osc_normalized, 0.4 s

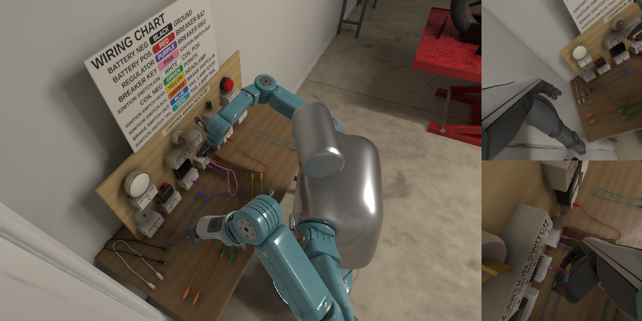R 579 -88 1026, 61 46 -64, -22 -68 -70, 1, tips 18 35 106, 18 58 108, 6 45 64. L 329 342 1283, 0 0 -100, -100 0 0, 96, tips 15 12 123, 21 -106 124, 4 -106 125. Base. Camera 171 576 1927, 20 -59 -78, -97 -25 -6

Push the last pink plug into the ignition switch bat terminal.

[0.074, 0.007, 0.004, 0.000, 0.000, 0.000, 1.00, -0.005, -0.015, 0.003, -0.001, 0.015, 0.007, 0.000, 0.000, 0.000, 0.000, 0.000, 0.000, 0.000, 0.000, 0.000, -1.00, 0.000, 0.000, 0.000, 0.000, 0.000, 0.000, 0.000, 0.000, 0.000, 0.000, 0.000, 0.000]
